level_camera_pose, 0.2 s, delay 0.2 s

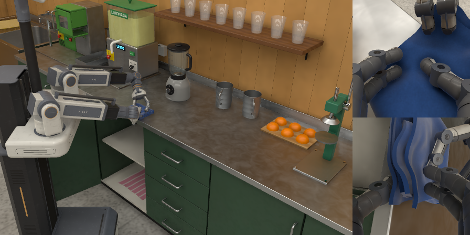R -233 1145 2067, 0 54 84, 26 -81 52, 29, tips 0 -23 145, 12 22 147, -12 23 147. L -201 1145 2134, 24 57 -79, -97 22 -14, 20, tips 0 19 145, 12 -18 146, -12 -18 147. Camera 2073, 0 49 87, 100 -1 0
R442786767500554584526419552029t500500500i500500500m500500500 L450786783524557421403522486020t500500500i500500500m500500500

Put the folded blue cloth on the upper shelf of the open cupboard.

R442786767500554584526419552015t500507500i500493500m500493500 L450787783524557421403522486022t500501500
